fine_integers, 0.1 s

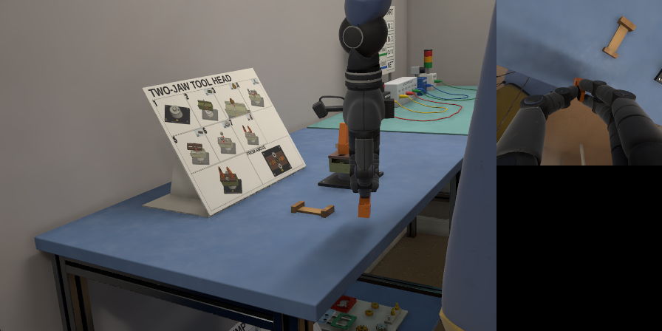R 522 -75 948, 9 -8 -99, 72 -68 12, 1, tips 0 -13 176, 15 9 177, -15 14 178. Camera -172 577 1233, 83 -50 -25, -53 -85 -7
52190,-7463,94799,27853,12061,795,150,0,-1252,17564,1517,903,17653,-1517,1393,17758

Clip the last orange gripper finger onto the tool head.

52180,-7446,94881,27852,12066,789,0,0,391,16798,1517,2,17253,-1517,-130,17147
